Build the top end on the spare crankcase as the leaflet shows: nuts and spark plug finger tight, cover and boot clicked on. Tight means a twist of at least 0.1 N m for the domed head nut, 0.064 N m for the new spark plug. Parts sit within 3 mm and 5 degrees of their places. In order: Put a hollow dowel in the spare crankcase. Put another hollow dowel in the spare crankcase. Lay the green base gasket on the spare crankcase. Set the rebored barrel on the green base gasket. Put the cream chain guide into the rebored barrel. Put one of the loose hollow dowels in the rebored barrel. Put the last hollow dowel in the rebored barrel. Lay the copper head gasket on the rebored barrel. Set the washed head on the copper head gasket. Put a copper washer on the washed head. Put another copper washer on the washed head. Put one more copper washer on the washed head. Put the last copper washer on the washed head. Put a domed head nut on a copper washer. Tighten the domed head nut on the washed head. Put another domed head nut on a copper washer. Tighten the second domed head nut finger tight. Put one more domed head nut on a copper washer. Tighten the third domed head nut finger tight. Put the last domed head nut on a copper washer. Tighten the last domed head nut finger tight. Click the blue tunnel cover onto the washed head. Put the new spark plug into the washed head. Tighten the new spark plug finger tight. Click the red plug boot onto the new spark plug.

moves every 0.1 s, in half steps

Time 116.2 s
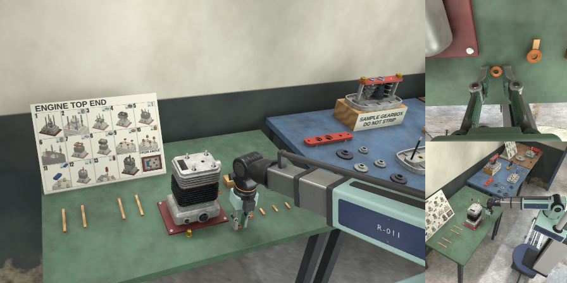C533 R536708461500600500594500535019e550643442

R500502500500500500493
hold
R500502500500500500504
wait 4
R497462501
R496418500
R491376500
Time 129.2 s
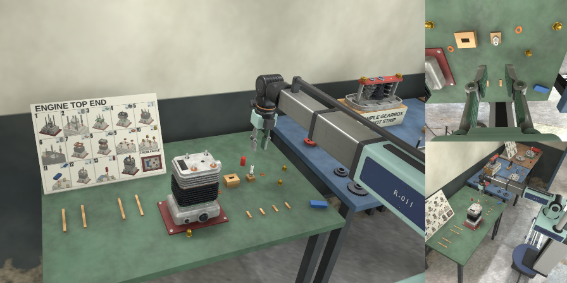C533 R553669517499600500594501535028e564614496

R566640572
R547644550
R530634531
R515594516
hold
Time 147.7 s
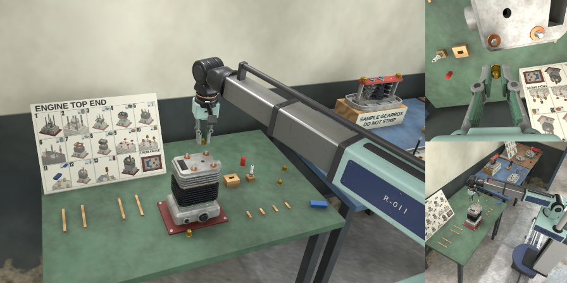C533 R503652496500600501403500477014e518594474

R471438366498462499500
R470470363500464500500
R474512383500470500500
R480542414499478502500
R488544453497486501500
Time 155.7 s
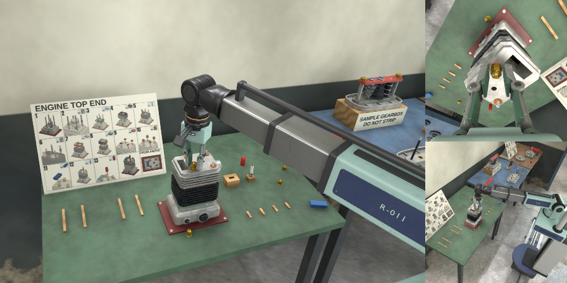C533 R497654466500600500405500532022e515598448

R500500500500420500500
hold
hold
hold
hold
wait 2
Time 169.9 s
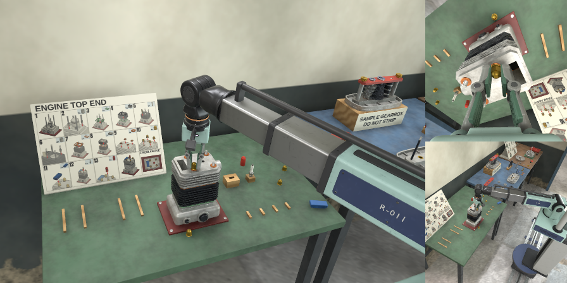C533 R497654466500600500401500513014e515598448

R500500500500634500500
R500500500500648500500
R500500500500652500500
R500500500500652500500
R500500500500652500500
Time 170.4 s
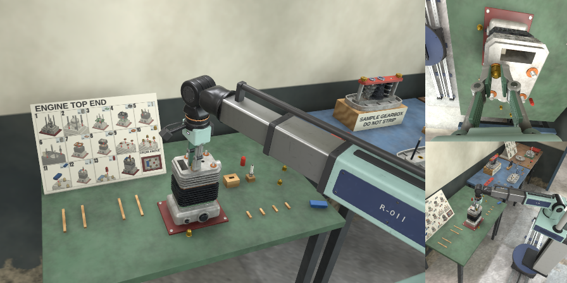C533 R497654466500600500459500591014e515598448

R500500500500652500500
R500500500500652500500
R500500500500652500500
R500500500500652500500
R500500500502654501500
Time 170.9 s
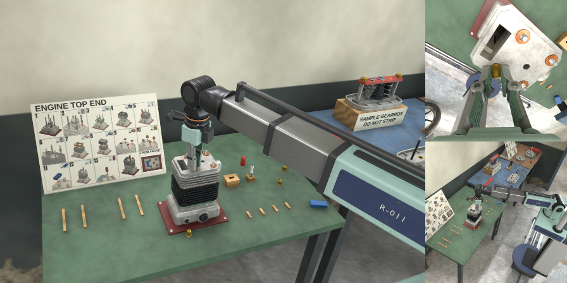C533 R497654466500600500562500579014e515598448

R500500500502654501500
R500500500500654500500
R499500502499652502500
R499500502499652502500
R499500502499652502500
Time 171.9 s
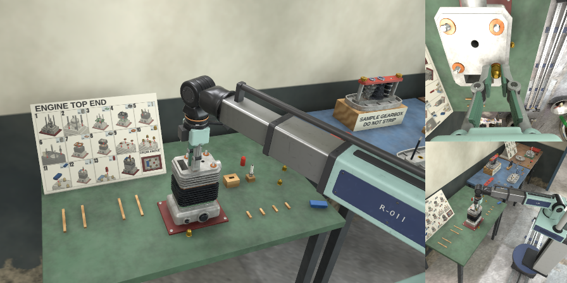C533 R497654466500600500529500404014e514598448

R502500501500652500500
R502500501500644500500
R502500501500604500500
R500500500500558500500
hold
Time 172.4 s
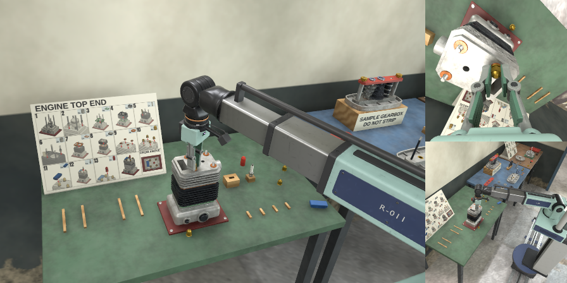C533 R497654466500600500447500415014e514599448

hold
hold
hold
R500500500500500500514
R500500500500500500508
hold
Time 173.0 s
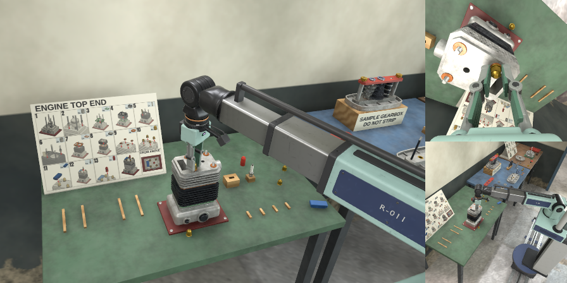C533 R497654466500600500443500418017e514599448

hold
R500500500500474500500
R500500500500428500500
R500500500500384500500
R500500500500360500500
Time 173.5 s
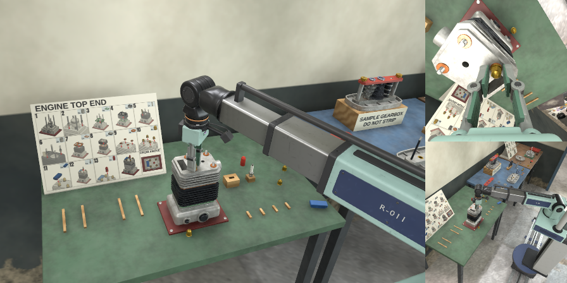C533 R497654466500600500462500407022e514599448

R501500498500350500500
R501500498500348500500
R501500498500348500500
R500500500500348500500
R500500500500348500500
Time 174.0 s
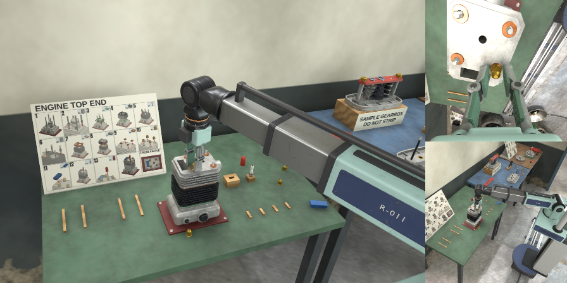C533 R497654466500600500571500429022e515599448

R500500500500348500500
R500500500502348501500
R502500501502346501500
R502500501500346500500
R502500501501348498500
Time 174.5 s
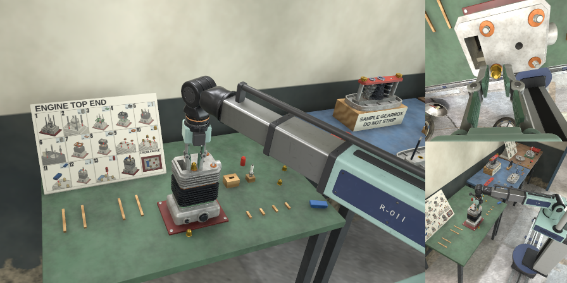C533 R497654466499600500595501531022e515599448

R500500500501348498500
R500500500501348498500
R500500500500348500500
R500500500500348500500
R500500500500348500500
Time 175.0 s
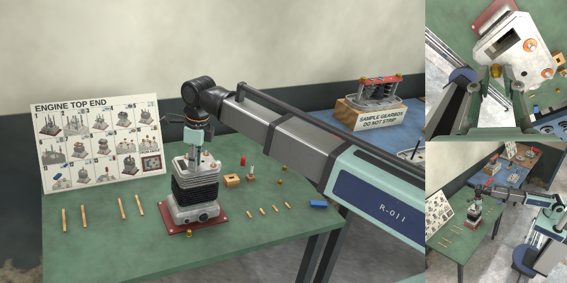C533 R497654466500600500517500598022e515599448

R500500500500348500500
R499500502500346500500
R499500502500346500500
R499500502502348501500
R500500500502348501500
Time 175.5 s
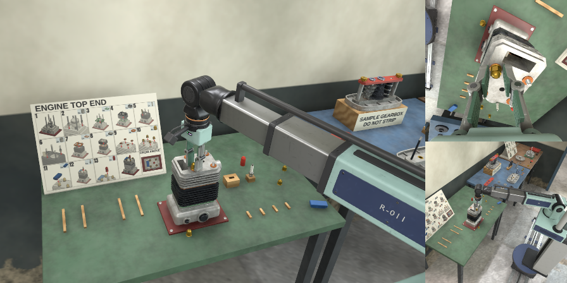C533 R497654466500600500427500569022e515599448

R500500500502374501485
R500500500501420498500
hold
R500500500500488500500
hold
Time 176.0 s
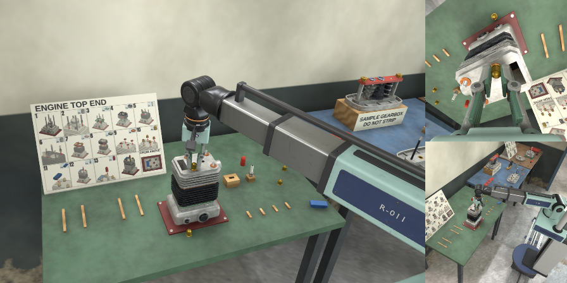C533 R497654466500600500400500508014e515599448

hold
hold
hold
R500500500500548500500
R500500500500596500500
R501500498500632500500
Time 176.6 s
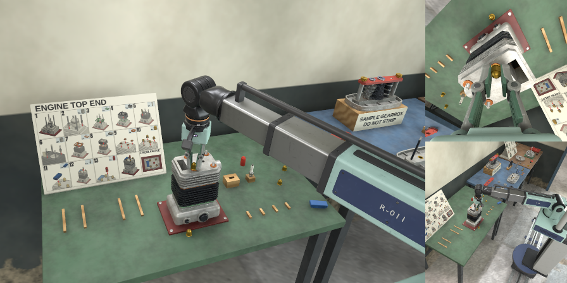C533 R497654466500600500404500529014e515599448

R501500498500644500500
R500500500500648500500
R500500500499650502500
R500500500499650502500
R500500500499650502500
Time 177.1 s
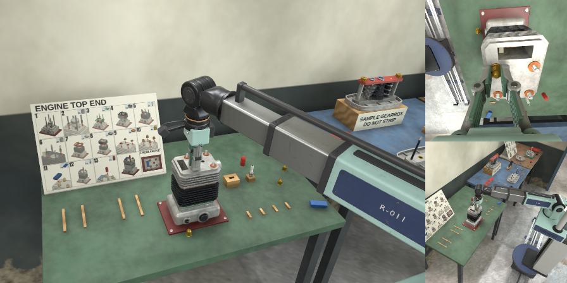C533 R497655466500600500477499597014e515599448

R498500499499650502500
R498500499500650500500
R498500499500650500500
R498500499499648502500
R499500502499648502500
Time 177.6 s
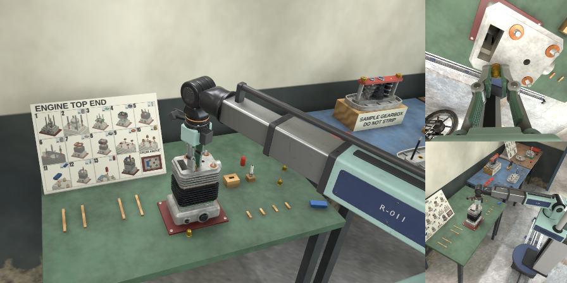C533 R497655466500600501567500574014e515599448

R499500502499650502500
R499500502499650502500
R499500502500650500500
R499500502500650500500
R499500502500650500500
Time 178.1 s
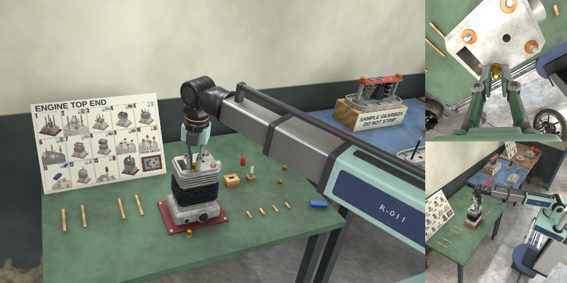C533 R497655465500600500594500467014e514599448

R499500502500650500500
R499500502500642500500
R502500501500602500500
R502500501502558501500
R500500500
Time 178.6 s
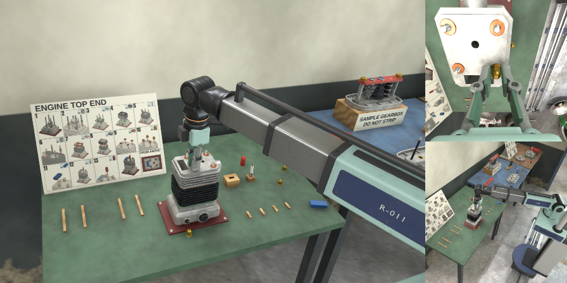C533 R497655466500600500538500407016e514599448

hold
hold
hold
R500500500500500500514
R500500500500500500508
hold
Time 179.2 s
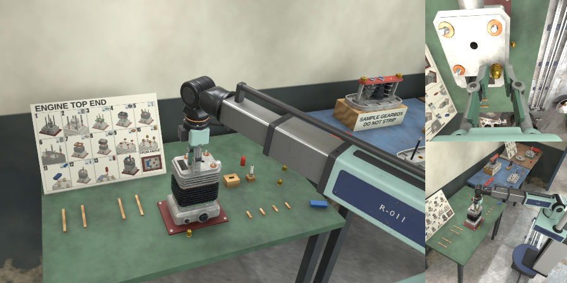C533 R497655466500600501535501406027e515599448

R500500500
hold
hold
R506464505500496500500
R518436513500492500500
R558442537500478500500
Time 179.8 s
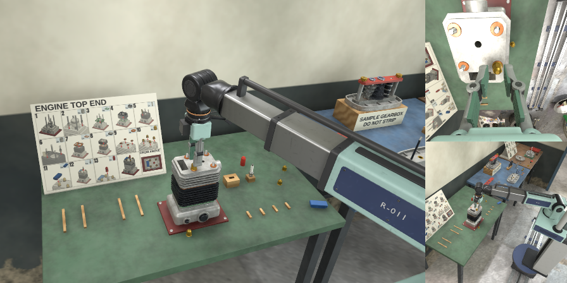C533 R498648467500600501538501407024e515595448

R600476561500464500500
R630516581498450499500
R641542586498440499500
R639558585500434500500
R637568585500430500506
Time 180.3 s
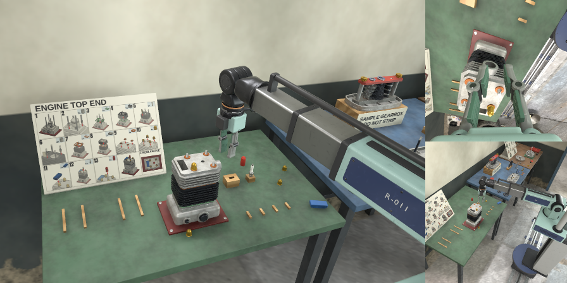C533 R524653483499600500570500428024e536596461

R635574584500426500500
R634578583501424498500
R632584582501422498500
R630588581503424499500
R626592580501426498500
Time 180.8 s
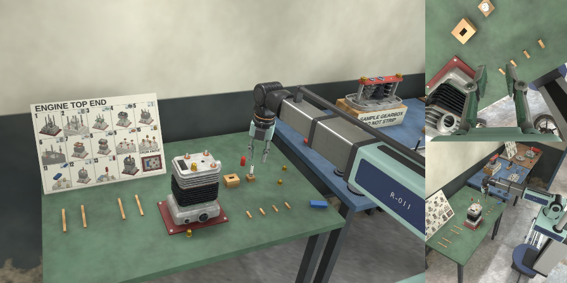C533 R552671501499600500597500474030e560611477

R625596577501428498500
R620602575501432498500
R613606571500438500500
R594610558500448500500
R572604544500460500500
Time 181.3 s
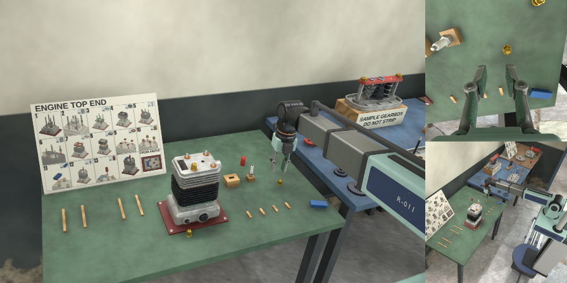C533 R575692515499600499598501519030e580629491

R543572526503474499500
R521538512
hold
hold
hold
R498516499500504500500
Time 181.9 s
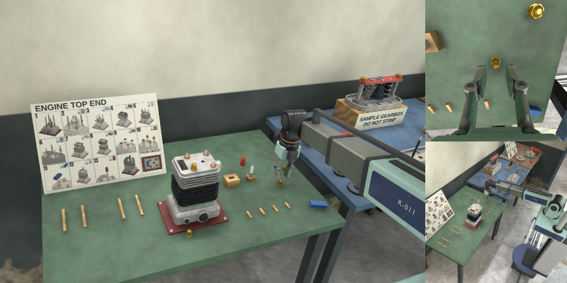C533 R579699518500600500596500527030e585637494

R498532499500508500500
R500542500500508500500
R500540500
R500526500
hold
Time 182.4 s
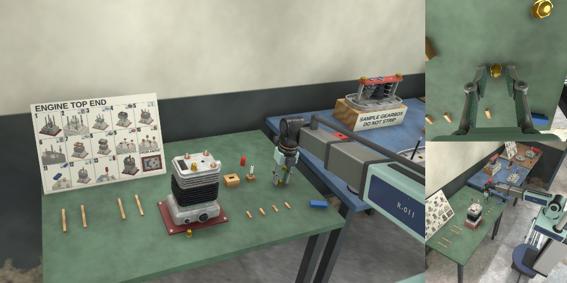C533 R579706517500600500597500523030e584643494

R500504500
R500502500500500500478
hold
R500500500
hold
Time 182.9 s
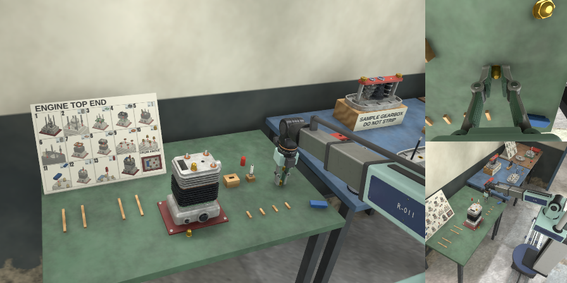C533 R579707517500600500597500523014e584644494

hold
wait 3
R495460498500478500500
R487418494500452500500
R473376488500422500500
R458360481500402500500
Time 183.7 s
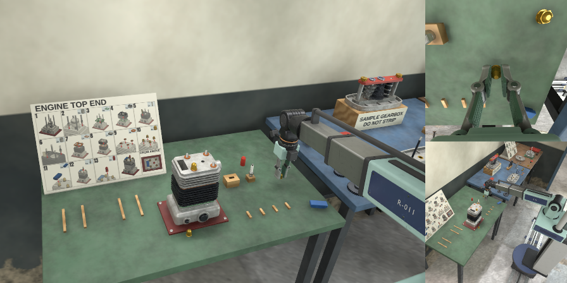C533 R577699517500600500593500538014e583634493

R441360475500386500500
R430366470498376499500
R421376466498370499500
R415386464498368499500
R410396461500368500500
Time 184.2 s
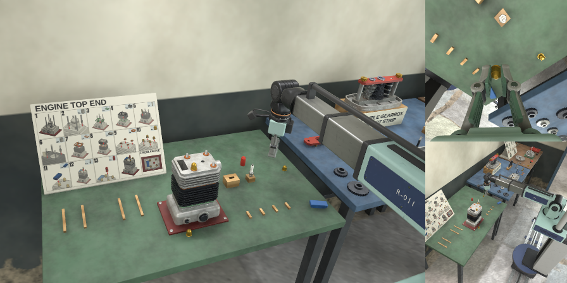C533 R565671511500600500534500594014e571611487

R406404459500368500500
R403410458499368502500
R399416456499368502500
R394422454500368500500
R388428451500368500500
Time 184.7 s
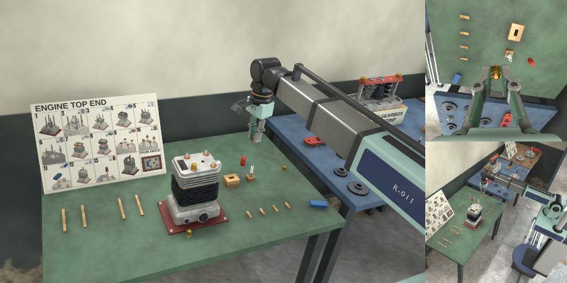C533 R545651503500600500444500583014e554594479

R379436447500368500500
R371444445497370501500
R364466442497374501500
R364492442499382502500
R388532451500398500500
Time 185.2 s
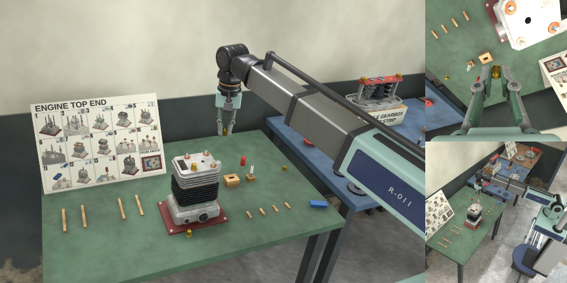C533 R519640492500600500400500504014e530586470

R421560466500418500500
R458556481500448500500
R482534492499474502500
R495512498
hold
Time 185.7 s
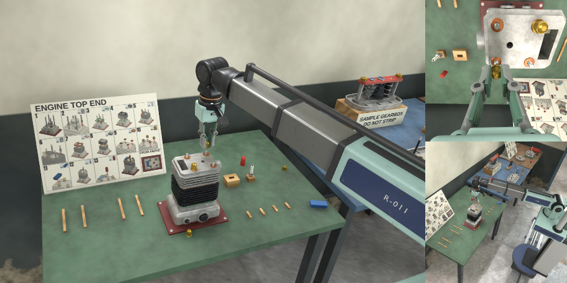C533 R506648486500600500409500459014e521593466

hold
R500500500
R500504500
R500514500
R500524500
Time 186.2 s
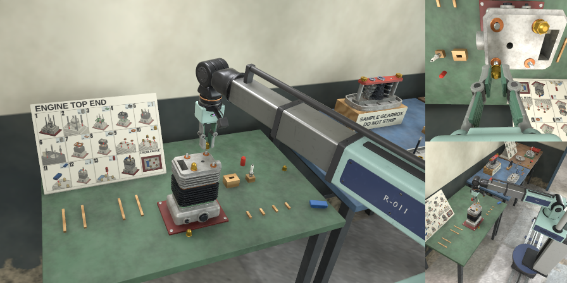C533 R506650486500600500409500459014e521594467

R500530500
R500526500
hold
hold
R500502500
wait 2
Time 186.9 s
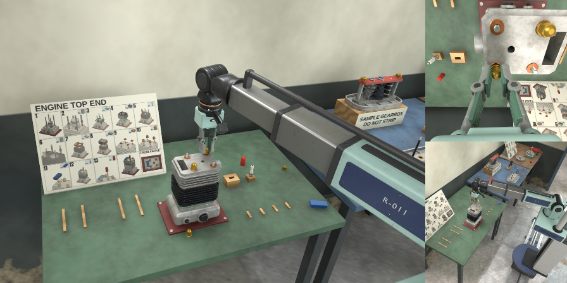C533 R506653486500600500409500459014e521598466

R500502500500546500500
R500502500500592500500
R500502500500630500500
R500502500500642500500
R500502500500646500500
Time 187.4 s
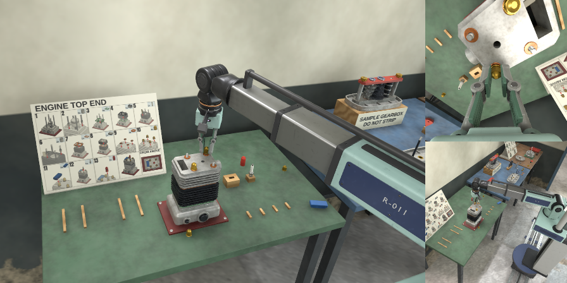C533 R506653486500600500404500528014e522598466

R502502501500646500500
R502502501500646500500
R502502501500646500500
R500502500498646499500
R500502500498646499500
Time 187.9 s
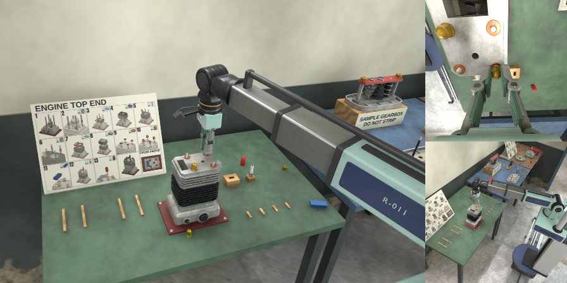C533 R506653486500600500476500597014e522598466

R500502500498646499500
R500502500500646500500
R500502500500646500500
R500502500498646499500
R500502500498646499500
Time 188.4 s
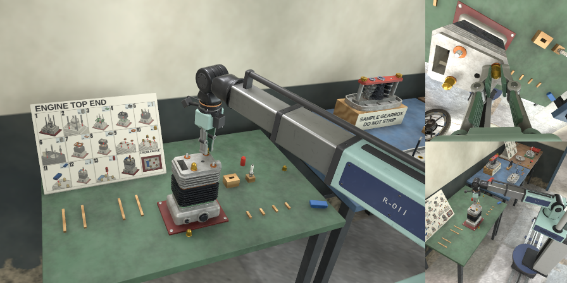C533 R506654486500600500572500570014e522598466

R501502498498646499500
R501502498500646500500
R501502498500646500500
R500502500500646500500
R500502500498646499500
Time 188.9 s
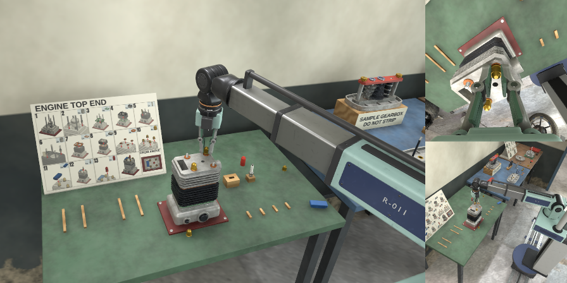C533 R506654486500600500596500473014e522598466

R500502500498646499500
R498502499500646500500
R498502499500646500500
R498502499500646500500
R500502500500646500500
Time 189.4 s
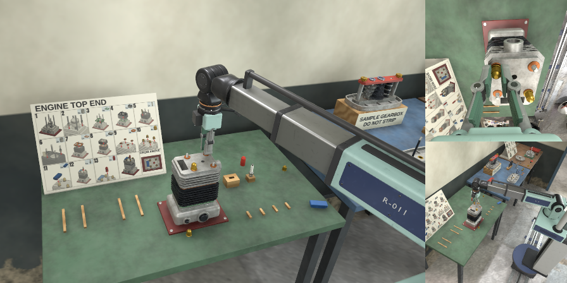C533 R506654486500600500525500403014e522598466

R500502500500646500500
R499502502500646500500
R499502502500638500500
R499502502500600500500
R499502502500556500500
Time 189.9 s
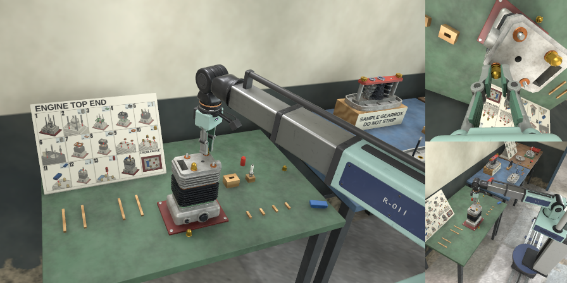C533 R506654486500600500438500421014e522598466

hold
hold
hold
hold
R499502502500500500514
R499502502500500500508
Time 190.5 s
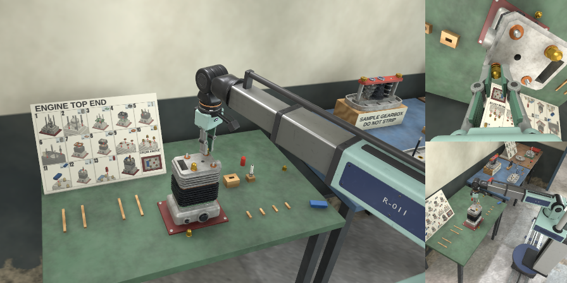C533 R506654486500600500434500425016e521598466

hold
hold
hold
hold
R501500498500474500500
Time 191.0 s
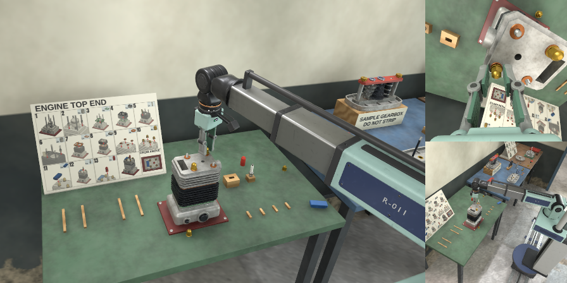C533 R506654486500600500434500424022e521598467

R501500498500426500500
R498500499500384500500
R498500499500360500500
R500500500500352500500
R500500500500348500500
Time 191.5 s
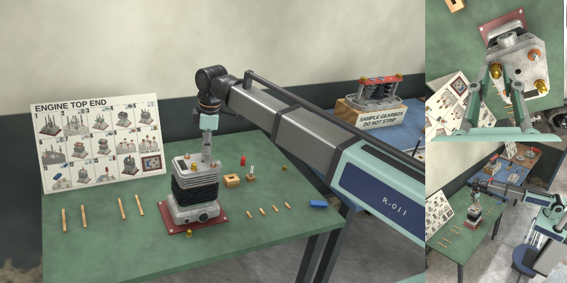C533 R506654486500600500513500401022e521598466

R500500500500348500500
R500500500500346500500
R501500498500348500500
R501500498500348500500
R500500500500348500500
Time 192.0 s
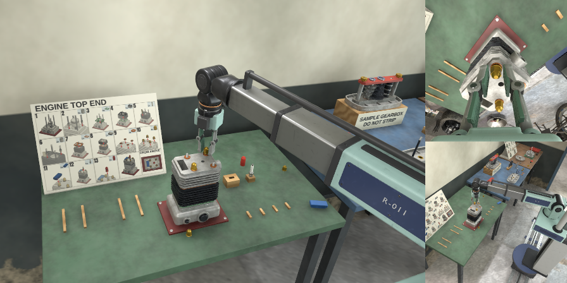C533 R506654486500600500594500466022e522598466

R500500500500348500500
R502500501500346500500
R502500501500348500500
R502500501500348500500
R500500500500348500500
